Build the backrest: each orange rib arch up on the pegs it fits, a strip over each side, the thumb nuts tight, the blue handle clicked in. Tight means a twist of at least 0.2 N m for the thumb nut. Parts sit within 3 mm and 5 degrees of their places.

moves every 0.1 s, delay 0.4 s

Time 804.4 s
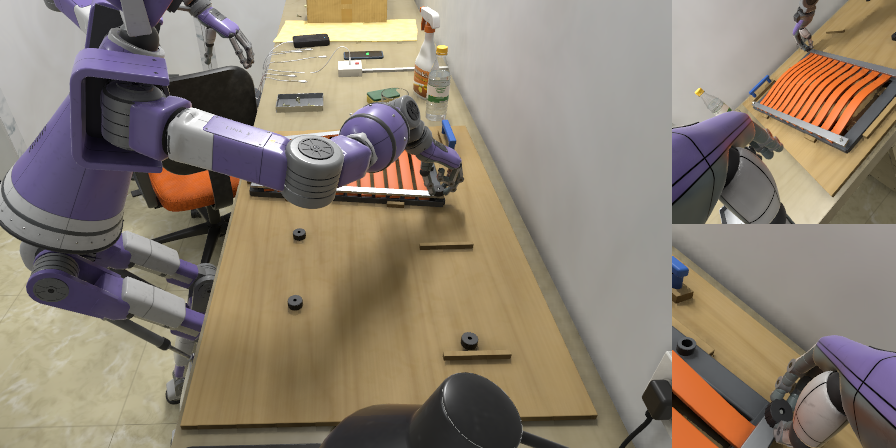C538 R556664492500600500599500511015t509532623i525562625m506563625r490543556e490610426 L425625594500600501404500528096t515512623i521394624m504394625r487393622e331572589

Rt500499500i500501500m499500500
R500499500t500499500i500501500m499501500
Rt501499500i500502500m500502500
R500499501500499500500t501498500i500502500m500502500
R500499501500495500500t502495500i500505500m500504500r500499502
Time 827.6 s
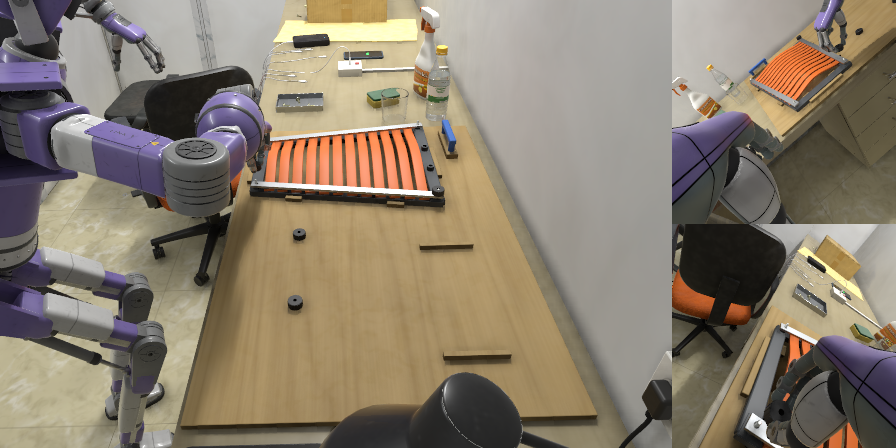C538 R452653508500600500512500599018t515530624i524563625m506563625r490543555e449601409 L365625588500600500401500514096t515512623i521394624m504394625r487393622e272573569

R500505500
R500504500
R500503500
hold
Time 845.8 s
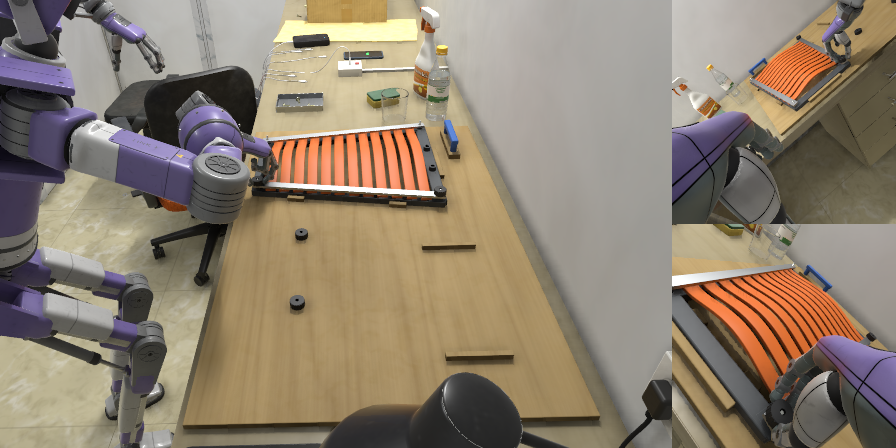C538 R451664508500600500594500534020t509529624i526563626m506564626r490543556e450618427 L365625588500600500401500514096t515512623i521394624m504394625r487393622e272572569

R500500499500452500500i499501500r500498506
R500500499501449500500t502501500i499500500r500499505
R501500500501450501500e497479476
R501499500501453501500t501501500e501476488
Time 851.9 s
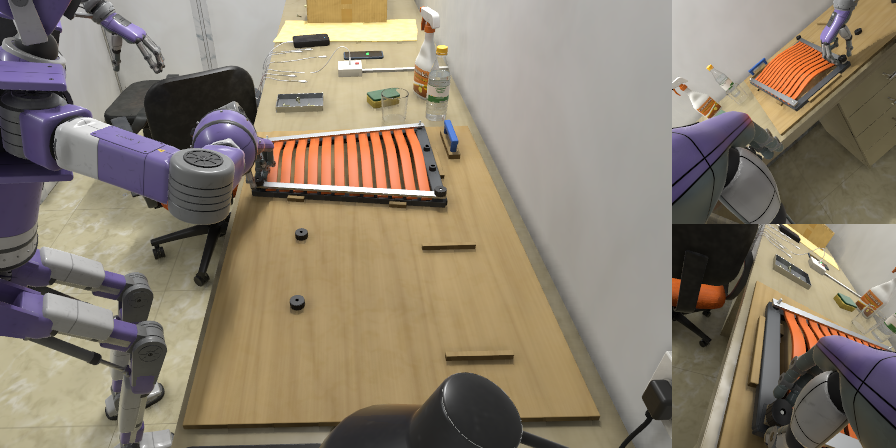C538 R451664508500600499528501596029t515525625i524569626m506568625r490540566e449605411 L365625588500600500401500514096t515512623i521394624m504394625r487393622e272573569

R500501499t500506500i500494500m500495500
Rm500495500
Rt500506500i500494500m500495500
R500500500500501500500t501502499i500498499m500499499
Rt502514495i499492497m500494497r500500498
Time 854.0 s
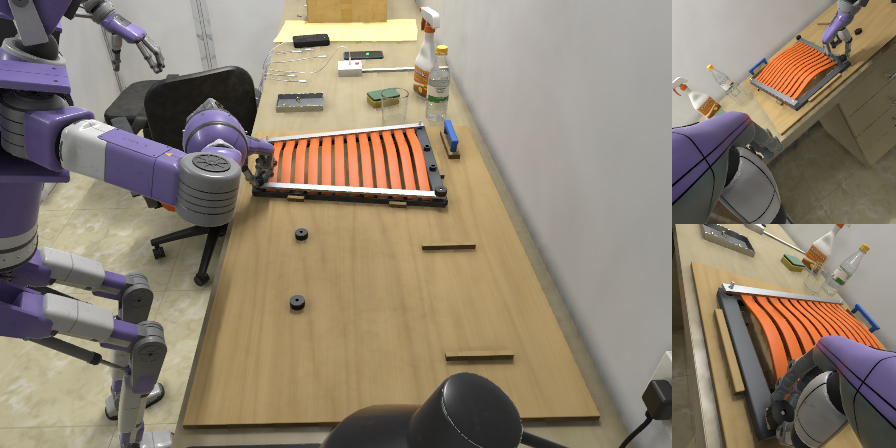C538 R452664508500600500574500567014t506533623i525560625m506563625r490542557e450611417 L365625588500600500401500514096t515512623i521394624m504394625r487393622e272573569

Rt521531486i495483493
hold
Rt512517495i497491497m499492497
Rt500501500i501500500m500499500
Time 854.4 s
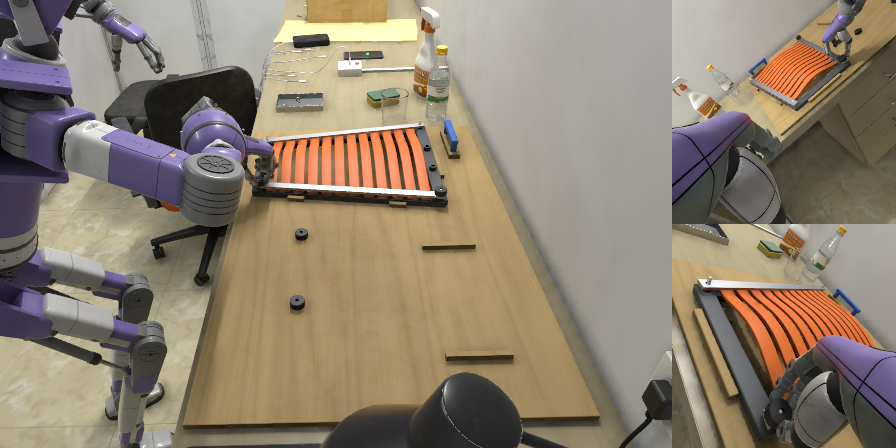C538 R452664507500600501581499558013t506534623i526561625m506562625r490543556e450613419 L365624588500600501401500514096t515512623i521394624m504394625r487393622e272573569

Rt500499500i500501500m500501500
Rt501499500i500502500m501502500
Rt502498500i500502500m500502500
Rt502498500i500503500m500502500
Rt505493501i499506500m500506500r500498504
Rt509493501i498504500m500507500r500497506
Rt508495501m500504500r500497507
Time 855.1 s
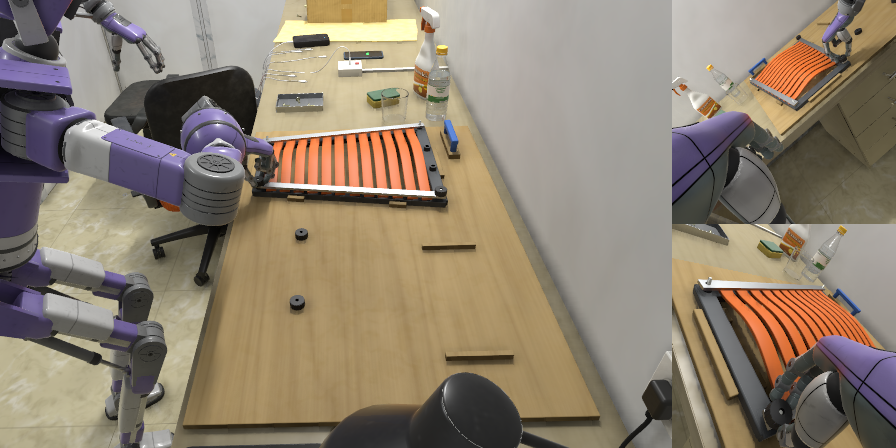C538 R452664508500600501582500558017t505532623i526563625m506564625r490543556e450613419 L365624588500600500401500514096t515512623i521394624m504394625r487393622e272573569

Rt504499501m500499500r500499506
Ri499500500r500500504
Rt501501500
Rr500500501
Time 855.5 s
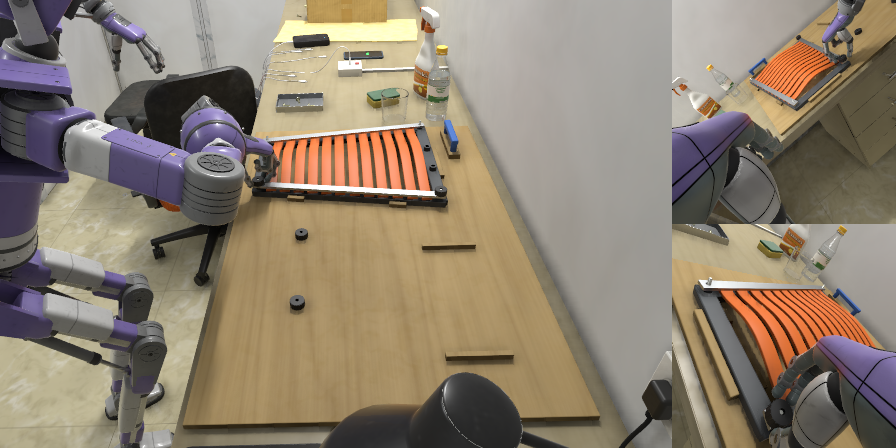C538 R452664508500600500582500558029t510525624i525568625m506570625r490541559e450613419 L365625588500600500401500514096t515512623i521394624m504394625r487393622e272573569

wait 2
R500500501500499500500
R500499502500496500500e501495500
R500499501500485500500e499491491
R500500500500473500500
R501500499500466500500
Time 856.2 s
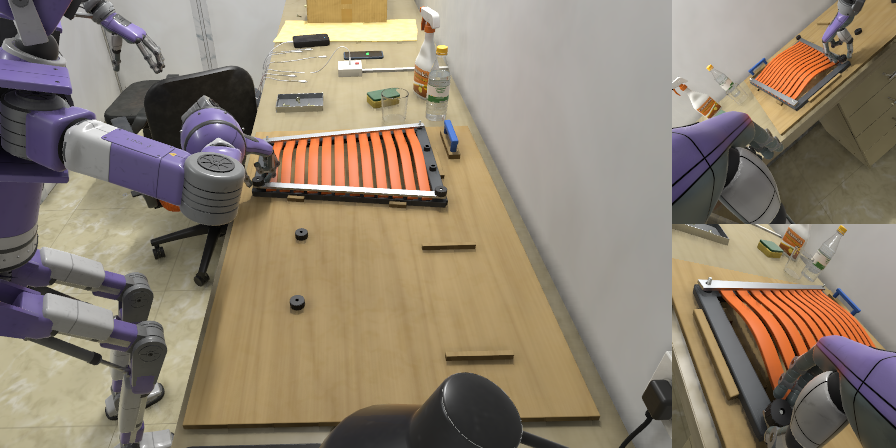C538 R452664508500600500582500558029t515525624i524569625m506569625r490540566e450613419 L365625588500600500401500514096t515512623i521394624m504394625r487393622e272573569

R500500499500463500500
R500500500500462500500e498485486
R501500500501464500500
R502499500501477500500
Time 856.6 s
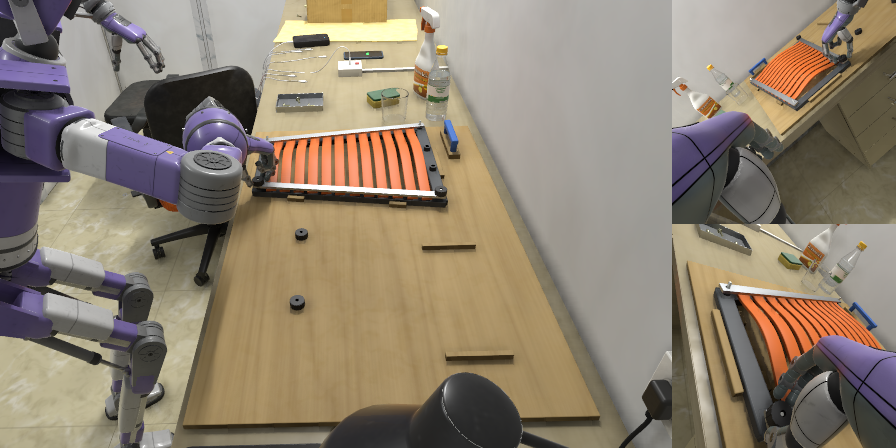C538 R452664508500600500568500573029t515525624i524569625m506569625r490540566e450610416 L365624588500600500401500514096t515512623i521394624m504394625r487393622e272573569

R501499500
hold
hold
R500501499t500504500i500495500m500495500
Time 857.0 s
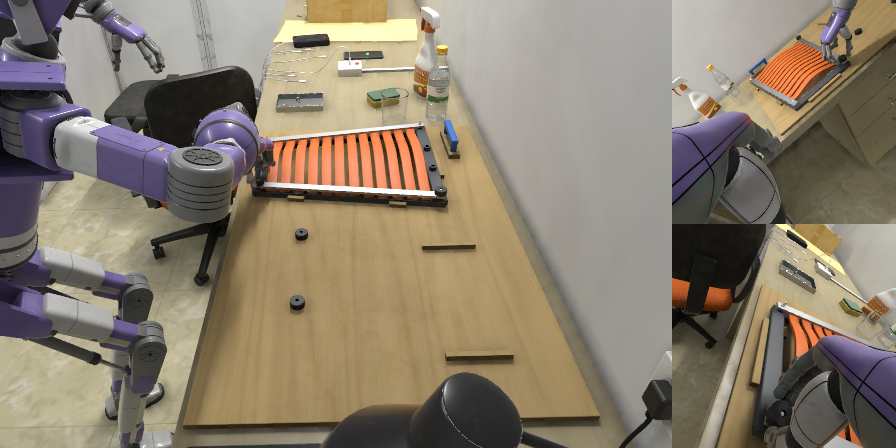C538 R452664508500600499529501596029t515525624i524569625m506569625r490540566e449605411 L365624588500600500401500514096t515512623i521394624m504394625r487393622e272572569

hold
R500501499t500504500i500495500m500495500
Rt500504500i500499500m500495500
Rt500505499i499497499m500497499
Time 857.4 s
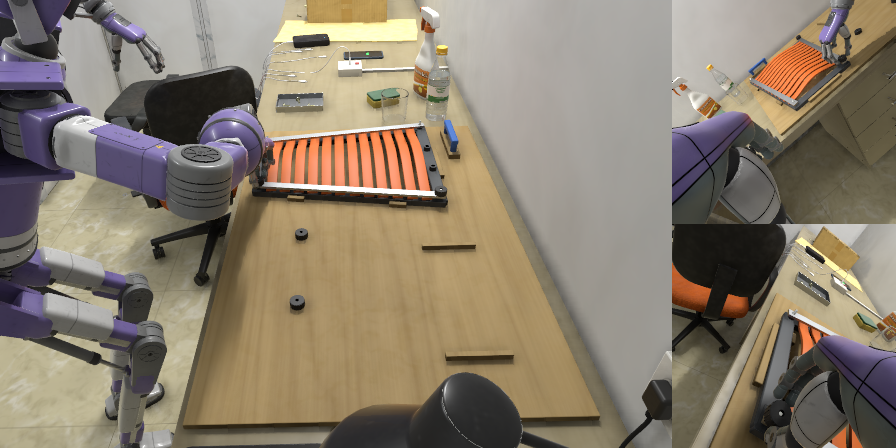C538 R452664508500600500516500599029t515525624i524569625m506569625r490540566e449604410 L365625588500600500401500514096t515512623i521394624m504394625r487393622e272572569

R500500499500501500500t502518494i498490497m500492496r500500498
Rt502524492i498487496m499489495r500500497
R500500499500502500500t502522492m499489495r500500497
R500500500500507500500t502523492i498486496m499487495r500500497
R500500500500513500500r500500497
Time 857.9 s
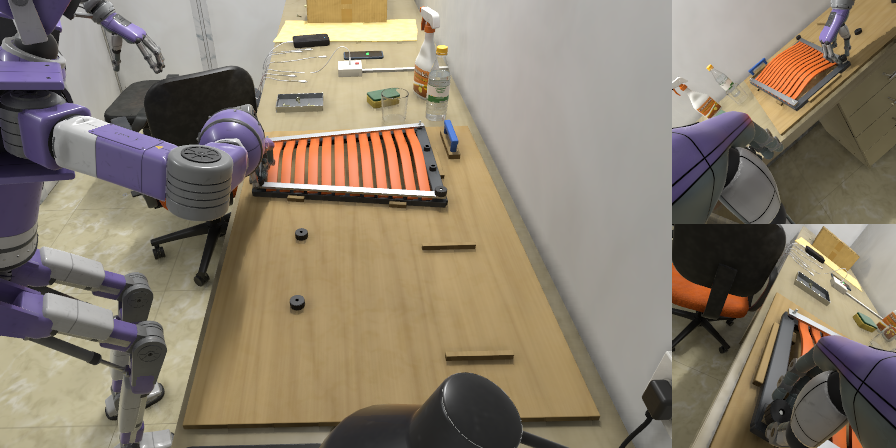C538 R452664508500600500516500599020t515529624i524564625m506564626r490540566e449604410 L365625588500600500401500514096t515512623i521394624m504394625r487393622e272572569

R500500500500516500500t504524491i498486495
R500500500500517500500m500487494r500501497e501503503
R500500500500518500500t507528488i497485494m500485493
R500500500500518500500t508531487i496484494m500484493r500501497
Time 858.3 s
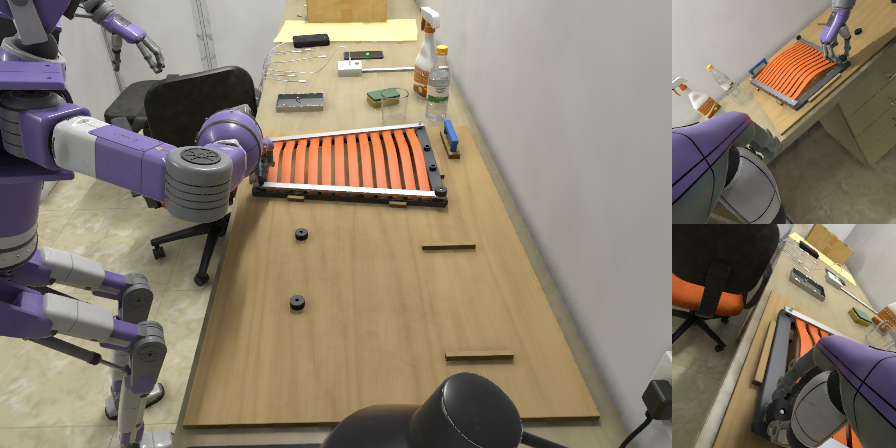C538 R452664508500600500523500597017t514531624i524563625m505563625r490540561e449604410 L365624588500600500401500514096t515512623i521394624m504394625r487393622e272572569

R501500500500517500500t510532486i496483494m500483492r500501498
R501500500500516500500m499483492
R501500499500511500500t513532486i497484494r500501499
hold
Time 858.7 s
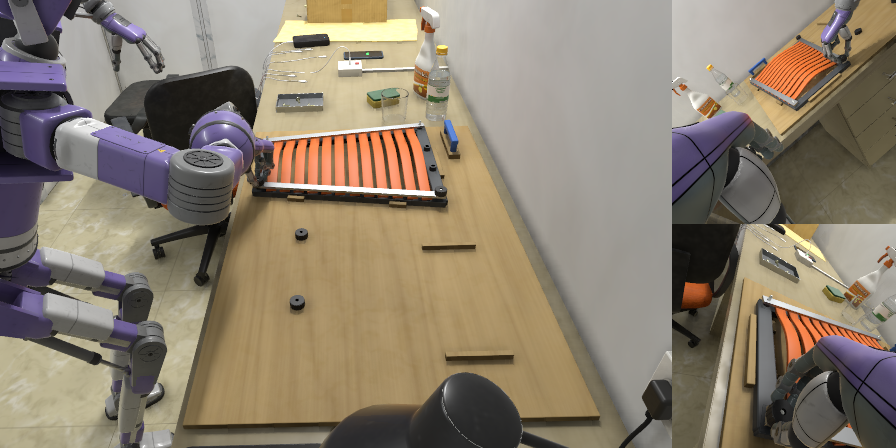C538 R452664508500600500546500589016t510531623i525562625m506563625r490541558e449606411 L365625588500600500401500514096t515512623i521394624m504394625r487393622e272573569

Rt516532486r500501499
hold
R501500499499501500500t517532486
R501500499499506500500
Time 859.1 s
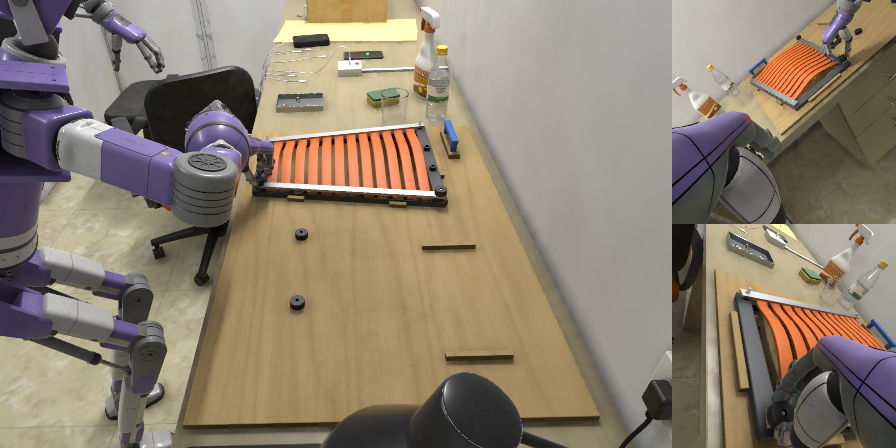C538 R451664508500600501561499579015t507532623i524561625m506563625r490542556e449609413 L365625588500600500401500514096t515512623i521394624m504394625r487393622e272573569

R501500499499510500500t518532485
R501500499500509500500
Rt520532485m499482491
hold
hold
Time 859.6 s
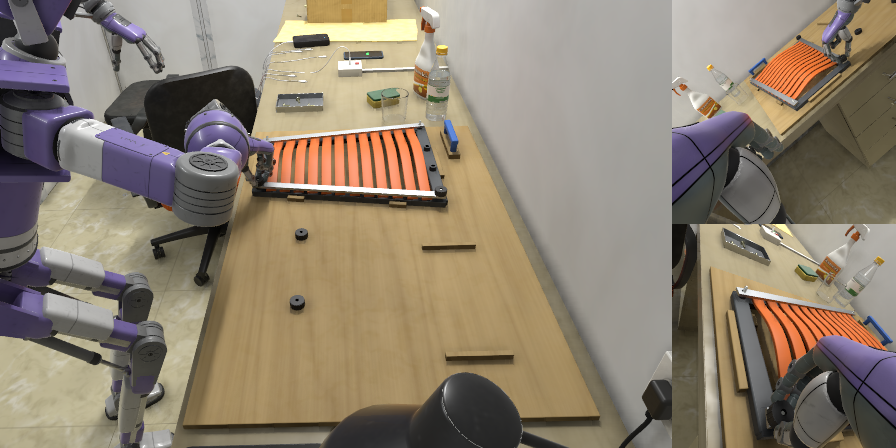C538 R451664508500600500563500578015t508532623i524561625m506563625r490543555e449609414 L365625588500600500401500514096t515512623i521394624m504394625r487393622e272573569

R500500500499507500500t521533484i497484493
R500500500499511500500e503500510
R500500500499510500500
hold
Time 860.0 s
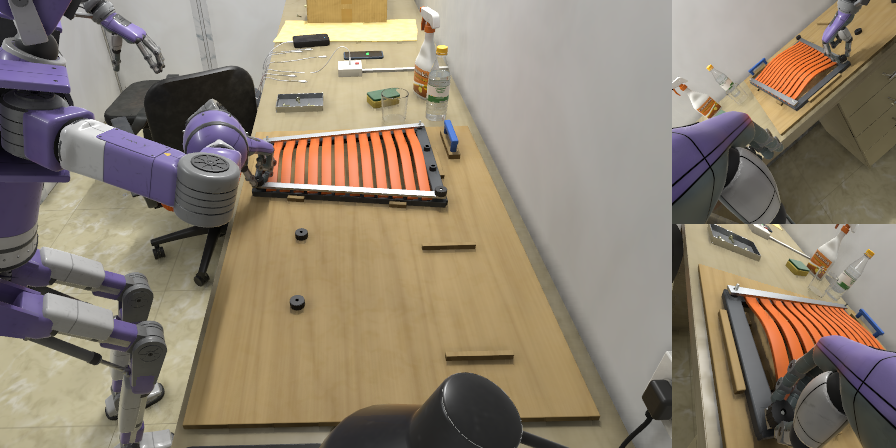C538 R452664508500600501568499573015t508532623i524561625m506563625r490543555e449610415 L365625588500600500401500514096t515512623i521394624m504394625r487393622e272573569

hold
R499500501500506500500t522533484i495483493
R499500501500511500500
R499500501500509500500
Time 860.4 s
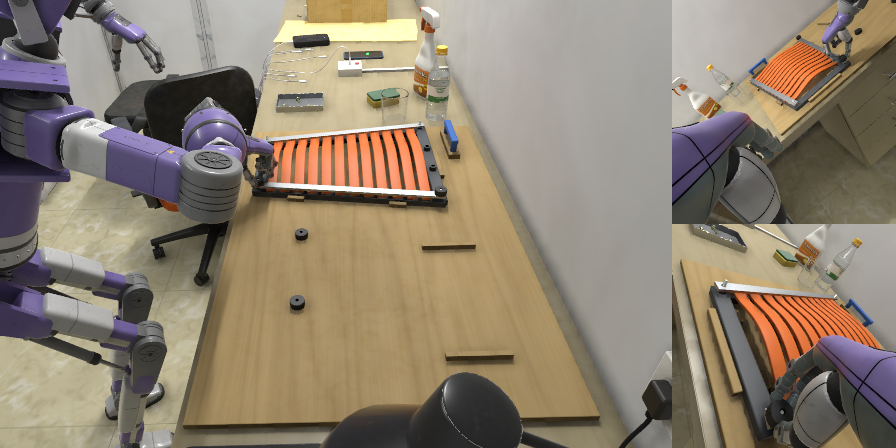C538 R452664508500600500575500566015t508532623i525560625m506563625r490543555e450610417 L365624588500600500401500514096t515512623i521394624m504394625r487393622e272573569

hold
R499499501500502500500
hold
Ri495481492
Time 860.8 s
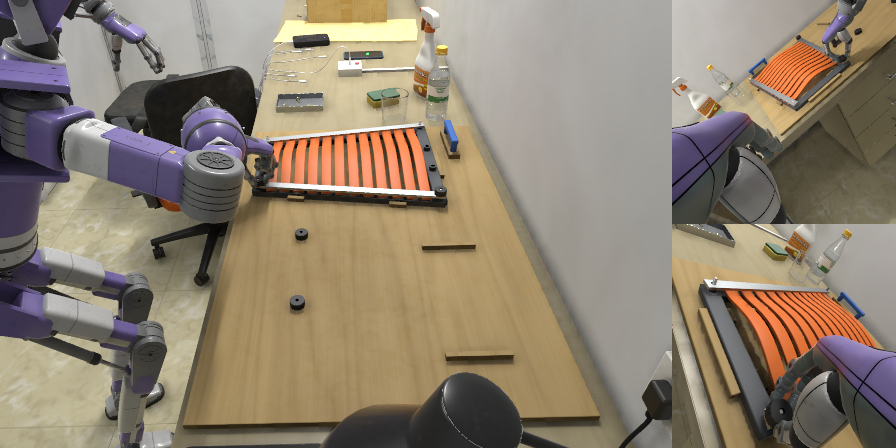C538 R452664508500600500581500559014t508532623i525561625m505562625r490543555e450611419 L365624588500600501401500514096t515512623i521394624m504394625r487393622e272573569

R498500501500502500500
R499500501500507500500
R498500502500511501500
R499500502500509501500
R499500501
R499500501499502500500
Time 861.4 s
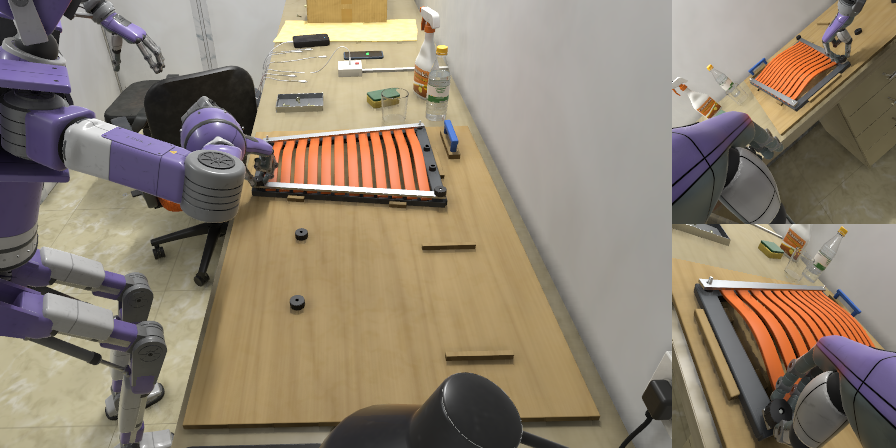C538 R452664508500600500581499558014t508532623i525562625m505561624r490543555e451612420 L365624588500600500401500514096t515512623i521394624m504394625r487393622e272573569

hold
hold
R499500501500507500500
R498500501500512500500
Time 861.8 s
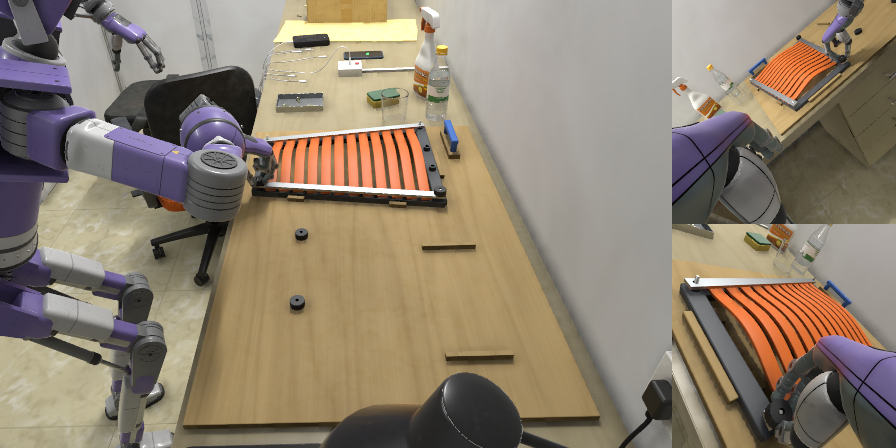C538 R452664508500600501586500550014t507533623i524562625m505561624r490543555e451613422 L365624588500600501401500514096t515512623i521394624m504394625r487393622e272573569

R499500502500510500500
R499500501
hold
hold
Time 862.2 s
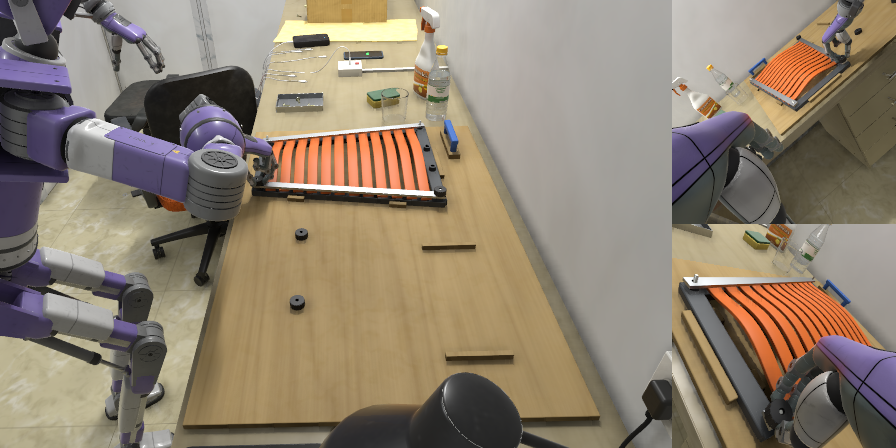C538 R452664508500600500588500548014t507533623i524562625m505561624r490543555e451613423 L365624588500600501401500514096t515512623i521394624m504394625r487393622e272573569

R499499501499507501500
R499499502499512501500e502501515
R499500502500510500500
Rt524532485m500487494
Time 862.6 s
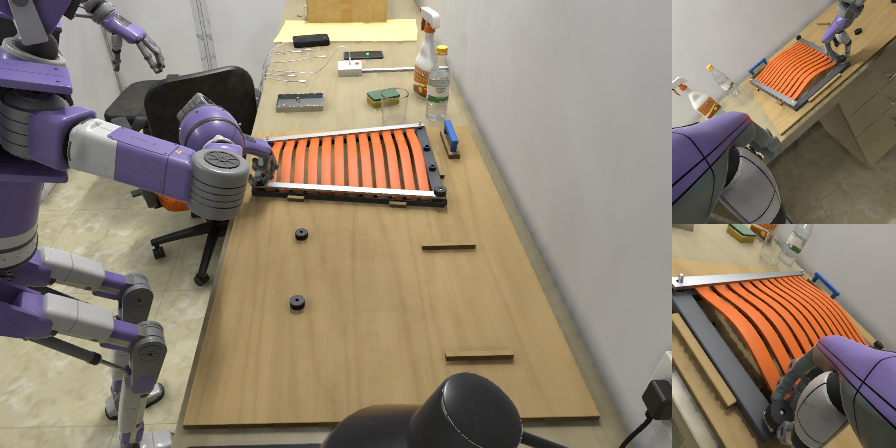C538 R452664508501600501591499541013t505533622i524561625m505561624r490543555e451614425 L365624588500600501401500514096t515512623i521394624m504394625r487393622e272573569

hold
R497499504500501501500
hold
hold
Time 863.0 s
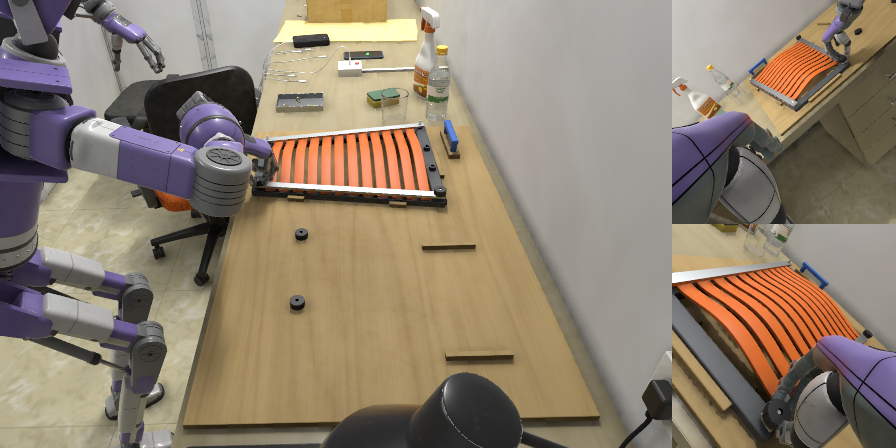C538 R452664508501600500595499532012t506533622i523562625m505558623r490543555e451615428 L365624588500600501401500514096t515512623i521394624m504394625r487393622e272572569

Rt514524491i498485494m500492496
Rt507509499i499495499m500497499
Rt500499500i500501500m500501500
Rt501499500i500501500m500501500
R497500503t502498500i500502500m500501500
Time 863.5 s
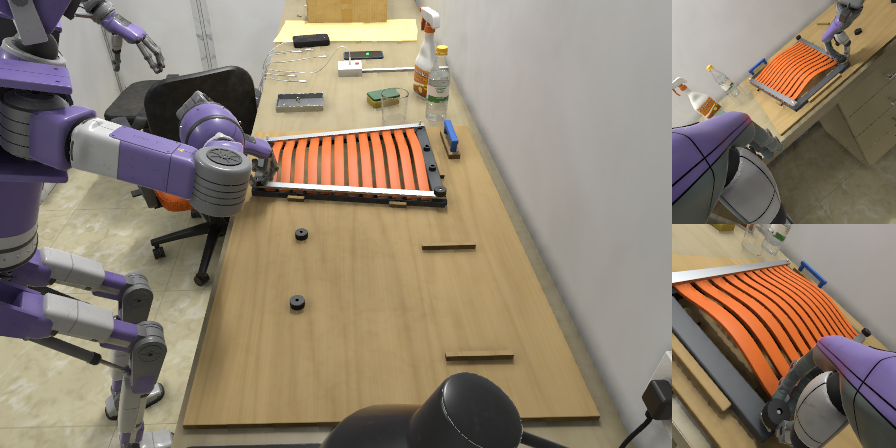C538 R452664508500600500595500531012t506533622i523562625m506558623r490543555e451615428 L365624588500600501401500514096t515512623i521394624m504394625r487393622e272572569

Rt503498500i500502500m500501500
Rt504494501i500505500m500505500r500499502
Rt508494501i500505500m501507500r500499505
Rt508496501i501503500m501507500r500499505
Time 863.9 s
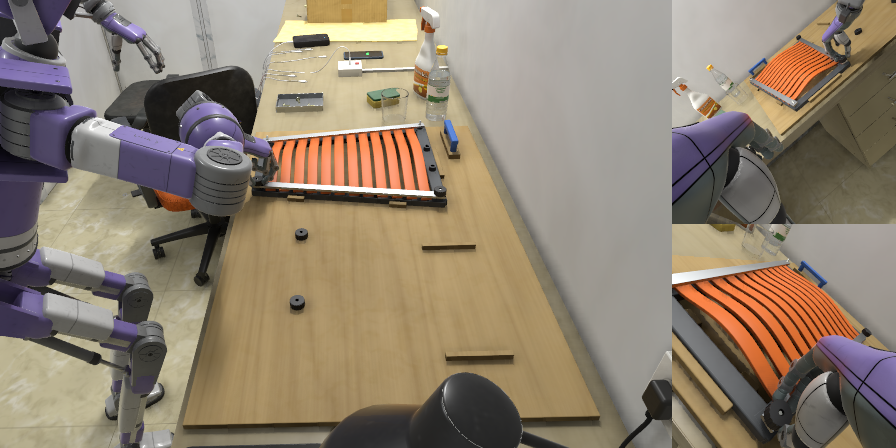C538 R452664508500600500595500530016t504531622i523564625m505561624r490543555e452615428 L365624588500600501401500514096t515512623i521394624m504394625r487393622e272572569

Ri501500500m501505501r500499505
Rt503501501m500501501r500499505
Rm500499501r500499505
Rr500499503
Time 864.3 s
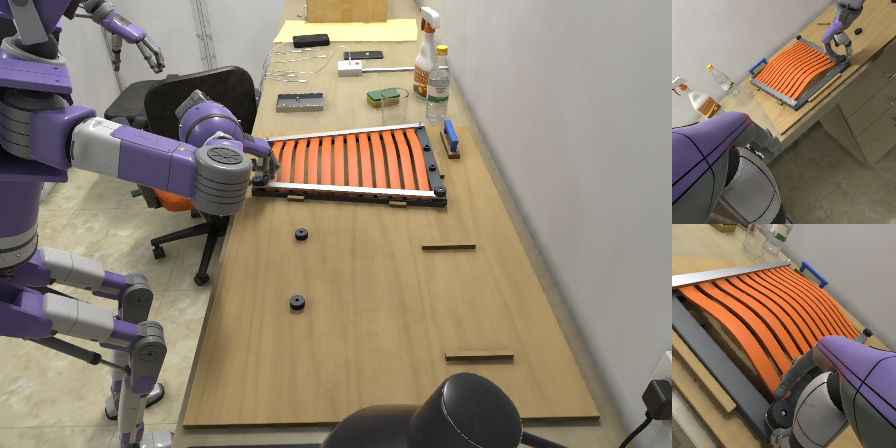C538 R451664509500600500595500531029t510525623i523569625m506567624r490542559e452615429 L365625588500600500401500514096t515512623i521394624m504394625r487393622e272572569

Rm500499500
Rm500499500
R500500500t500497500i500503500m500502500
R500497500m500503500
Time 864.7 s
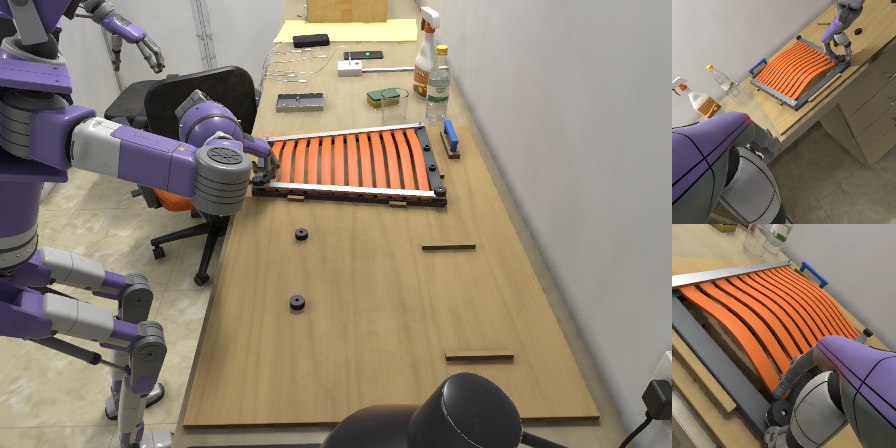C538 R451664509500600500595500531030t514525624i524569625m506570625r490541564e452615429 L365624588500600500401500514096t515512623i521394624m504394625r487393622e272572569

R500492500
R501478498
R504467494500501500500
R514472480500504500500e501482481
R523483466500507500500e497483464
R528494458500509500500
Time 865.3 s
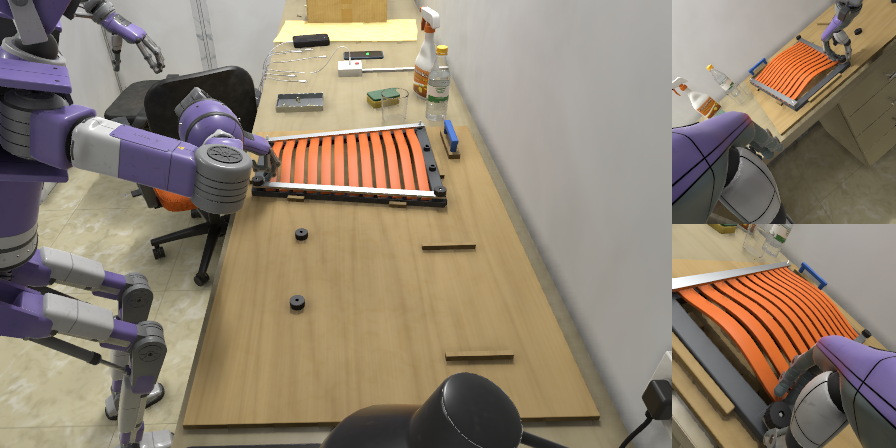C538 R451662509500600500595500531034t514522625i524571625m506572625r490540566e452614429 L365625588500600500401500514096t515512623i521394624m504394625r487393622e272572569

R530498456500509500500
R530500456499509500500
R529500456499509500500
R530501455500509500500e481490462
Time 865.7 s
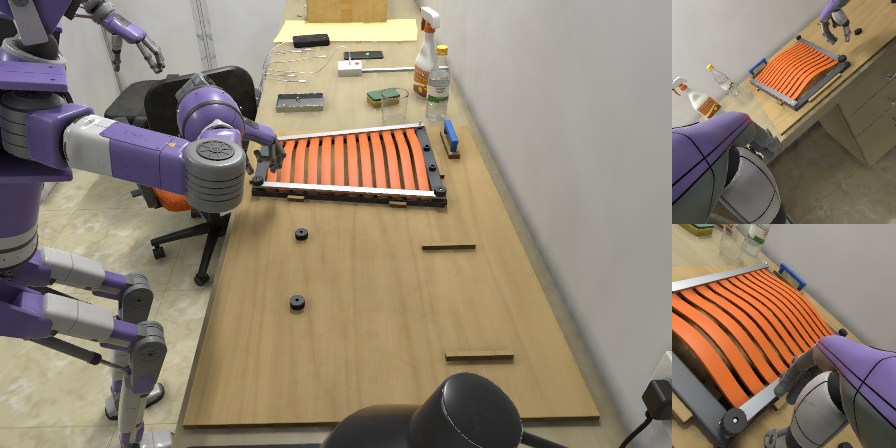C538 R456652501500600500597500526035t515522625i524571625m506572625r490540566e452608421 L365625588500600500401500514096t515512623i521394624m504394625r487393622e272573569

R530502456500509500500e481489465
R526511461500508500500
R520521470500506500500
R512528483
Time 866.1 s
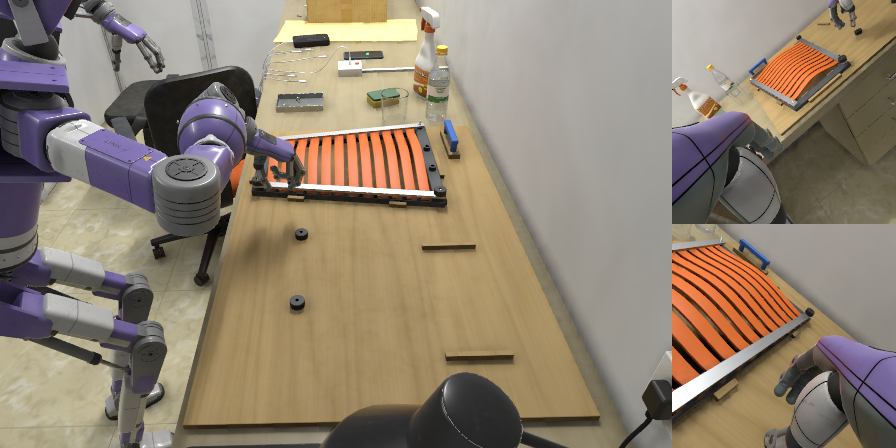C538 R469652481500600500599500511035t515522625i524571625m506572625r490540566e446605404 L365625588500600500401500514096t515512623i521394624m504394625r487393622e272573569

R504528494
R500519499500501499500
hold
hold
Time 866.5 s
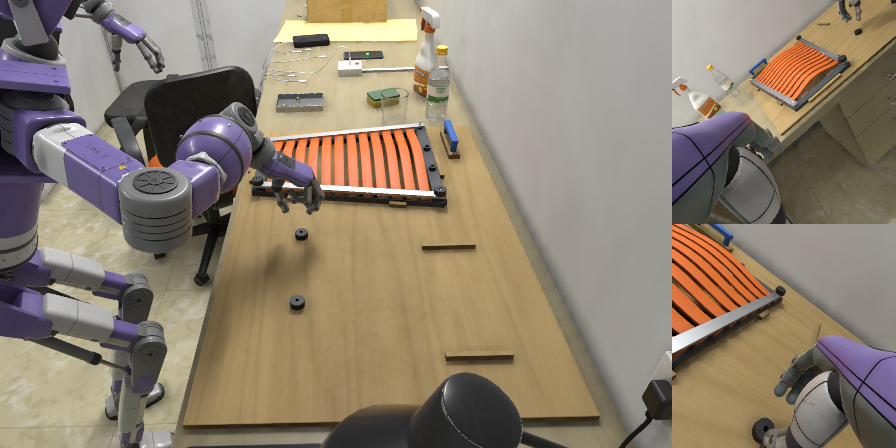C538 R479658466500600500600500501035t515522625i524572625m506572625r490540566e438603392 L365624588500600500401500514096t515512623i521394624m504394625r487393622e272573569

hold
R500508499
R501516499
R500519498
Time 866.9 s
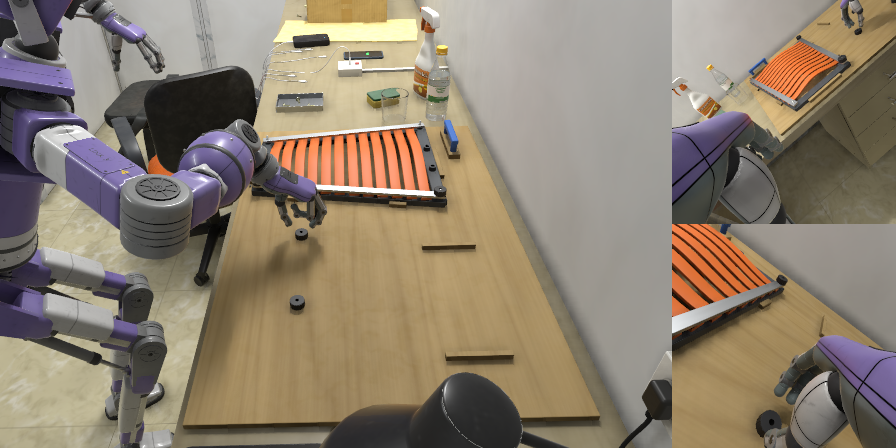C538 R479664465500600500600500500035t515522625i524572625m506572625r490540566e438605391 L365624588500600500401500514096t515512623i521394624m504394625r487393622e272573569

R500515499
R500508499499501500500
hold
R500500500500500500500
R500500500
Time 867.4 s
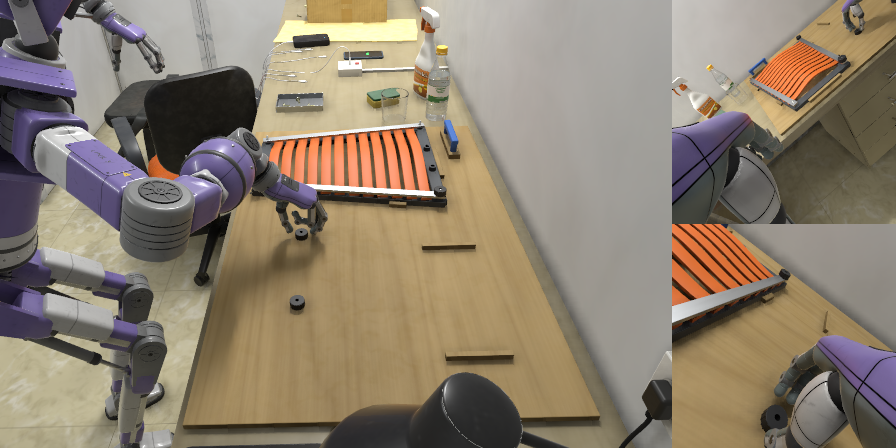C538 R480669465500600500600500501035t515522625i524572625m506572625r490540566e437607392 L365625588500600500401500514096t515512623i521394624m504394625r487393622e272573569

hold
Rt500504500i500497500m500497500
Rt500507500i500495500m500495500
Ri500495500m500495500
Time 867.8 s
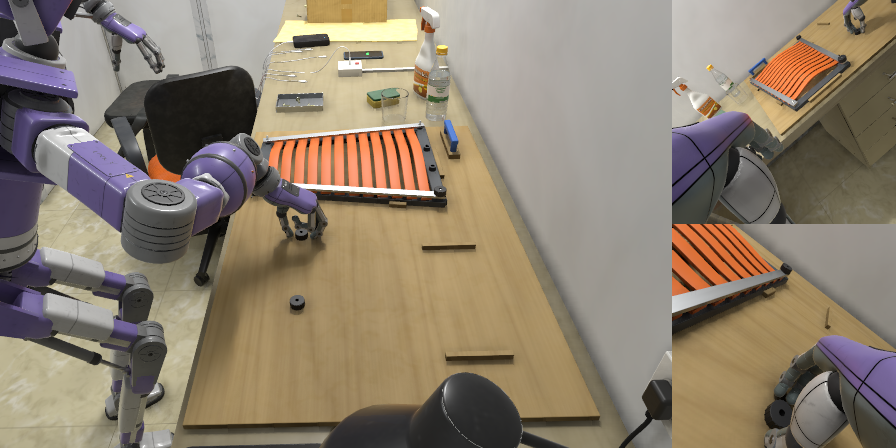C538 R480671465500600499600500500035t515522625i524572625m506572625r490540566e437608392 L365625588500600500401500514096t515512623i521394624m504394625r487393622e272573569

Rt500505500i500495500m500495500
Rt500505500i500495500m500495500
Rt501500500i500495500m500495500
Rt501505498i499498499m500498499
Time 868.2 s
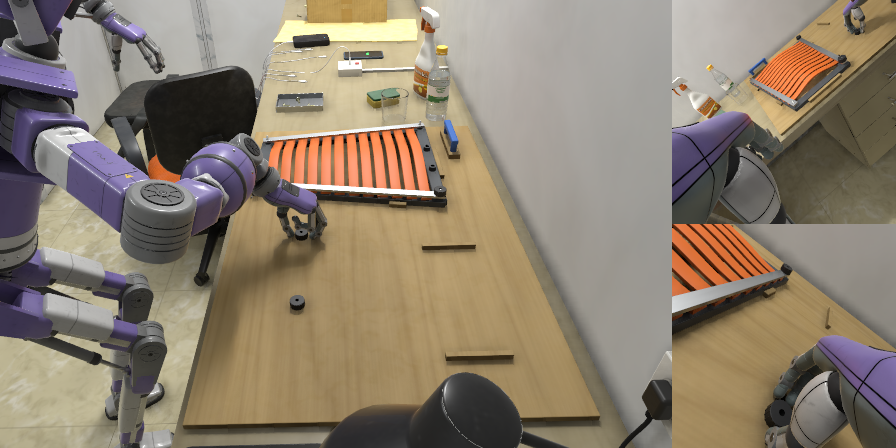C538 R480671464500600500600500500029t515526625i524569625m506569625r490540566e437608392 L365625588500600500401500514096t515512623i521394624m504394625r487393622e272573569

R500500500t501514496i499495498m500495497r500500498
R500499500t502522493i499492497m500492496r500500497
R500496500t502522493i499490497m499490496r500500497
R500490500r500500497
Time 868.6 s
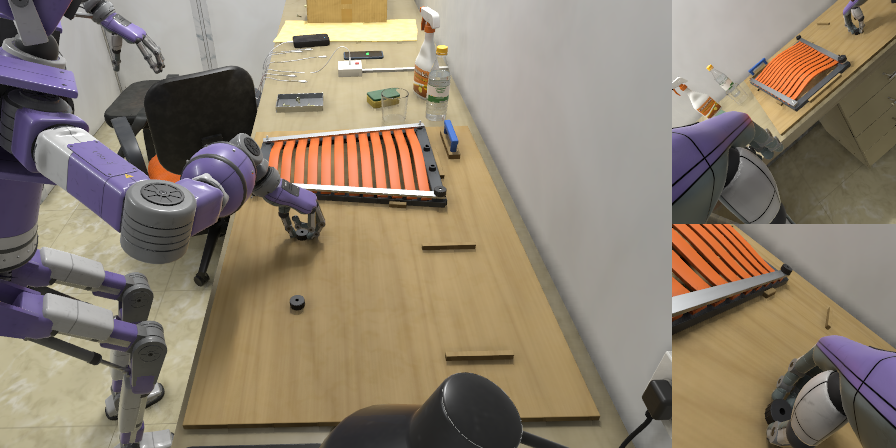C538 R480671465500600500600500500021t515529625i524564626m506565626r490540566e437608392 L365624588500600500401500514096t515512623i521394624m504394625r487393622e272573569

R501474501i498490497r500500497
R500460504500499500500r500500497e502484498
R495460519500494500500r500501497
R489471535500489501500
